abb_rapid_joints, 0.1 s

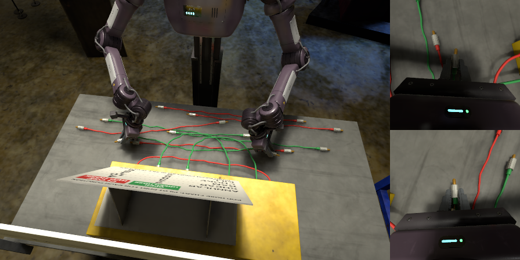R joints 11 37 -35 95 -48 -87 -33, 447 -307 47, 24 -51 -83, -91 -42 0, 16. L joints 7 32 -23 93 -70 -93 -13, 422 334 52, 15 55 -82, 97 -26 0, 16. Torso joints 868. Base. Camera 936 102 956, -54 -9 -84, -15 99 -1
T_ROB_R: MoveAbsJ [10.8,37.2,-35.3,95.2,-48.2,-86.5,-32.5], vmax, fine, tool0;
T_ROB_R: g_MoveTo 16.2;
T_ROB_L: MoveAbsJ [6.7,31.7,-22.8,93.2,-70.4,-92.9,-12.9], vmax, fine, tool0;
T_ROB_L: g_MoveTo 16.3;
Set_torso [868.4];
Set_base [0.0,0.0,0.0];

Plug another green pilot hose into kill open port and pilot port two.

T_ROB_R: MoveAbsJ [9.9,41.0,-39.1,100.4,-48.6,-85.2,-31.9], vmax, fine, tool0;
T_ROB_R: g_MoveTo 0.3;
T_ROB_L: MoveAbsJ [7.8,40.1,-31.3,98.6,-66.2,-85.8,-16.0], vmax, fine, tool0;
T_ROB_L: g_MoveTo 0.0;
Set_base [-0.1,0.0,0.0];
